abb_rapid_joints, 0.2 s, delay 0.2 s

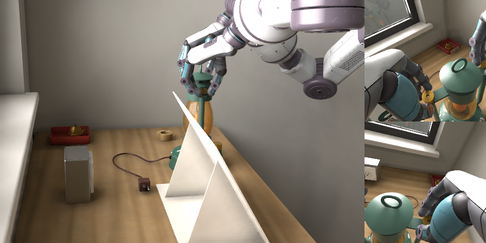R joints 27 45 5 127 43 -91 43, 600 -362 260, 7 25 -97, 96 -27 0, 20, tips 23 38 153, 32 73 153, 10 82 155. L joints 109 19 -101 113 49 -65 102, 605 -203 260, -5 -28 -96, -98 18 0, 19, tips 21 -38 153, 35 -84 156, 9 -72 151. Torso joints 524. Base. Camera 823 1136 598, -11 -95 -30, -99 11 3
T_ROB_R: MoveAbsJ [27.4,44.5,4.9,126.9,43.1,-91.5,43.3], vmax, fine, tool0;
T_ROB_R: g_MoveTo 19.8;
T_ROB_R: Set_thumb [22.6,37.5,152.8];
T_ROB_R: Set_index [32.4,73.1,152.8];
T_ROB_R: Set_middle [9.9,82.4,155.4];
T_ROB_L: MoveAbsJ [108.7,19.1,-101.2,113.2,48.6,-64.9,101.7], vmax, fine, tool0;
T_ROB_L: g_MoveTo 19.5;
T_ROB_L: Set_thumb [20.9,-38.1,152.7];
T_ROB_L: Set_index [34.6,-83.8,155.6];
T_ROB_L: Set_middle [8.6,-72.2,151.2];
Set_torso [524.4];
Set_base [0.0,0.0,0.0];

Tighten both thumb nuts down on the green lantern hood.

T_ROB_R: MoveAbsJ [29.6,48.3,6.1,116.2,69.7,-85.7,9.3], vmax, fine, tool0;
T_ROB_R: g_MoveTo 33.7;
T_ROB_R: Set_thumb [21.2,30.8,152.7];
T_ROB_R: Set_index [33.7,84.5,154.1];
T_ROB_R: Set_middle [8.9,85.4,154.4];
T_ROB_L: MoveAbsJ [106.6,8.2,-98.9,110.0,50.1,-96.2,136.5], vmax, fine, tool0;
T_ROB_L: g_MoveTo 33.9;
T_ROB_L: Set_thumb [21.0,-31.6,152.7];
T_ROB_L: Set_index [34.0,-85.8,154.0];
T_ROB_L: Set_middle [8.7,-86.2,154.5];
Set_base [0.2,0.0,0.0];
